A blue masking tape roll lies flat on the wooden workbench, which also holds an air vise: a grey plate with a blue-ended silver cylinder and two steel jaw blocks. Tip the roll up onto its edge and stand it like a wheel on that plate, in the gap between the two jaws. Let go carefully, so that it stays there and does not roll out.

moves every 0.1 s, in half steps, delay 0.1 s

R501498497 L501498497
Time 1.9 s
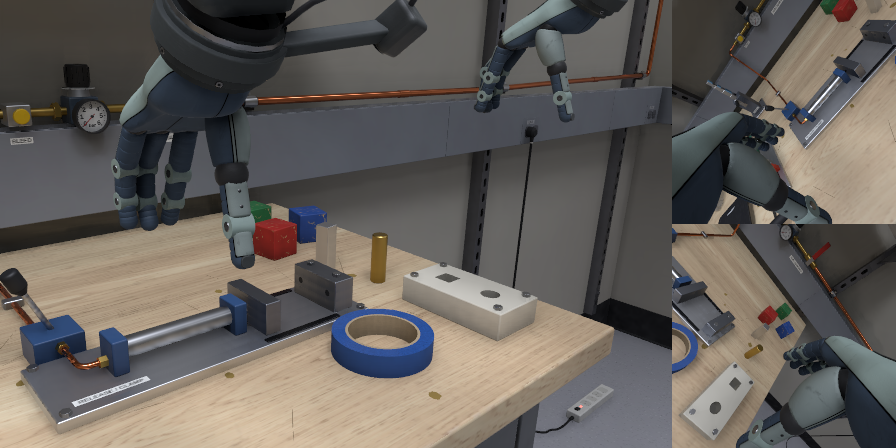C517 R549512410500600500434500575081t513490603i518589604m503589605r489590602e627453359 L478526339500600500566500425081t513510603i518411604m503411605r489410602e482463256

R494504494501502502500t500503501i500497501m500496500r500496500
R483510486501504502500t500507501i500493501m500493500r500493500
R465522475502512506500t500510501i500490501m500490500r500490500
R447536464502522512500t500511500i500490500m500489500r500490500
R438548456503528516500t500511500i500490500m500489500r500489500
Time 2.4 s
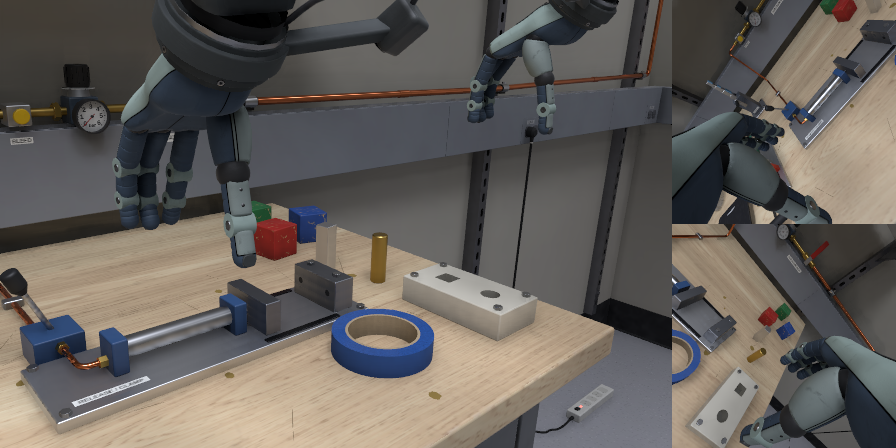C517 R544516407497600501439497579070t513498605i518580606m503581605r490581602e624452360 L479526339500600500566500425081t513510603i518411604m503411605r489410602e482463256

R435554453503530516500t500505500i500498500m500498500r500494500
R435560453503530516500t501521499i500488500m500493500r500495500
R438568454501530518500t500502500i500498500m500498500r500499500 L501500497
R441574458501530518500t500505500i500498500m500497500r500498500
R444578461503532518500t499493500m500499500
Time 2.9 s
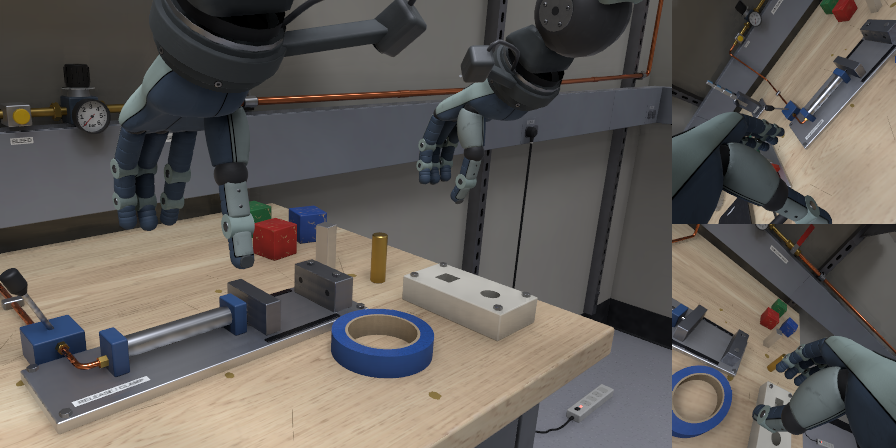C517 R526533395483598505464489592045t513513605i518569606m503571605r490572602e604452359 L478526338500600500566500425081t513510603i518411604m503411605r489410602e482463256

R452580467503532518500t500496500
R460586471503532518500
R474586477503528516500
R486584481502522514500
R495566489501516510500
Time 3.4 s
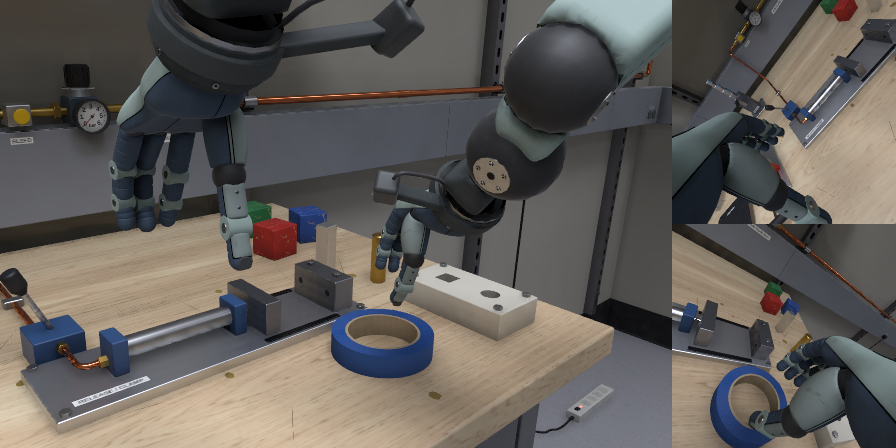C517 R514555388471595514492483598049t513509605i518570606m503571605r490571602e575463355 L478526338500600500566500425081t513510603i518411604m503411605r489410602e482463256

R498544494
R502522499
hold
hold
hold
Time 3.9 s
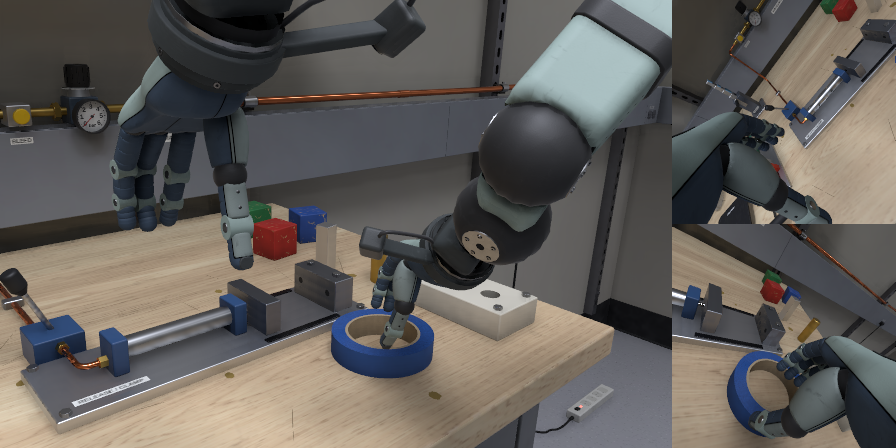C517 R514564387469594516497482598049t513509605i518570606m503571605r490571602e567470354 L478526338500600500566500425081t513510603i518411604m503411605r489410602e482463256

hold
hold
R504498499
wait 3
R501508497t500503500i500497500m500496500r500496500
R501522496t500504500i500496500m500495500r500495500e488522510
R501536496t500504500i500496500m500495500r500495500
R501544497t500504500i500495500m500495500r500495500
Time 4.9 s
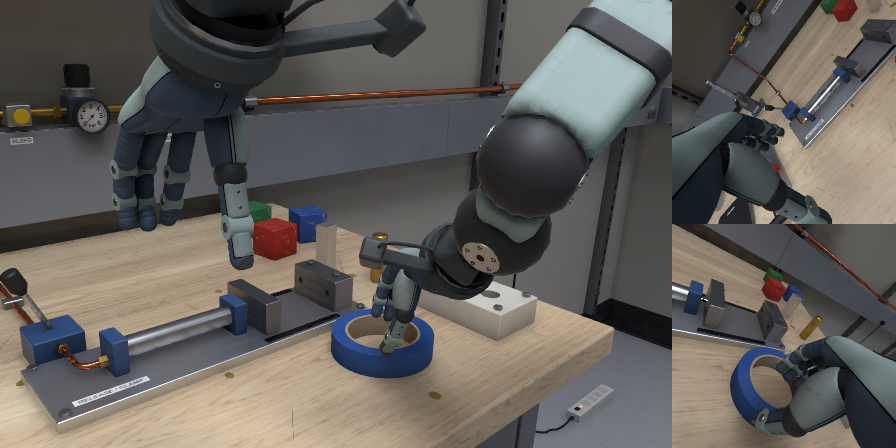C517 R514567386469594516497483598043t513511605i518567606m503567605r490567602e566472355 L478526338500600500566500425081t513510603i518411604m503411605r489410602e482463256

R504536499t500504500i500495500m500495500r500495500
R504524501t500504500i500494500m500495500r500495500
R504510501t500504500i500493500m500495500r500495500
Rt500504500i500493500m500495500r500495500
Rt500505500i500493500m500495500r500495500
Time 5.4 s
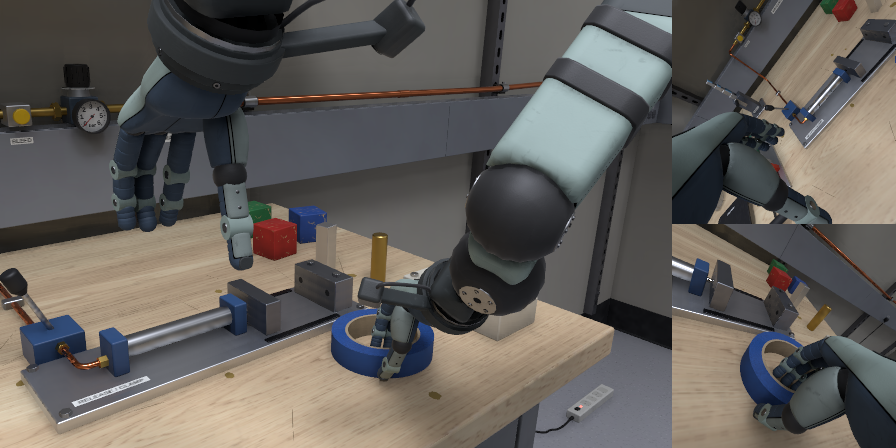C517 R514574386469594516497482598030t513517605i518559606m503559605r490560602e562478356 L478526338500600500566500425081t513510603i518411604m503411605r489410602e482463256

Rt500505500i500493500m500495500r500495500
Rt500505500i500493500m500495500r500495500
Rt500505500i500493500m500495500r500495500
Rt499505500i500493500m500495500r500494500
Rt499501500i500498499m500494500r500499500
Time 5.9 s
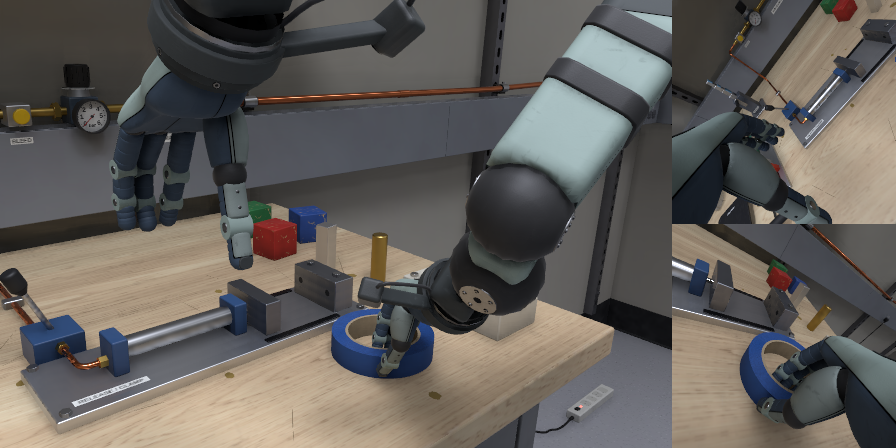C517 R514574386469594516497482598016t513522605i518549606m504552606r490553603e562478356 L478526338500600500566500425081t513510603i518411604m503411605r489410602e482463256

Rm500494500
Rm500494500r500501499
Rt500504499i500497499m500498499r500499499
Rt501513497i500493498m500498498r500498499
Rt501521493i499489496m500496497
Rt502527490i499486494m500493496r500497499
